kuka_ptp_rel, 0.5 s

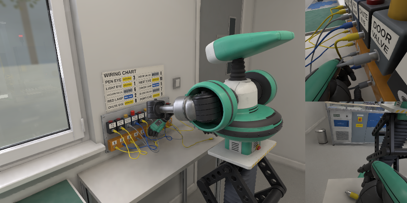R joints 86 43 -118 82 -72 100 68, 341 -318 62, -19 -49 -85, -94 35 0, 71, tips 15 -12 123, 15 104 124, 6 44 74, -10 40 66, -21 39 60. L joints 80 7 -102 69 -129 95 -7, 570 51 97, 48 -7 -88, 8 -99 12, 10, tips 17 -29 106, 18 -64 108, 7 -44 75, -10 -40 66, -22 -39 59. Torso joints 323. Base. Camera -371 810 666, 74 -61 -27, -65 -76 -5

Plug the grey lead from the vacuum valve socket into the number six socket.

R: GRIP(70.7)
L: PTP_REL {A1 0.78, A2 0.03, A3 0.48, A4 1.67, A5 0.57, A6 1.55, A7 0.65}
L: GRIP(10.1)
L: SET_index({index_x -0.9, index_y -0.8, index_z -0.1})
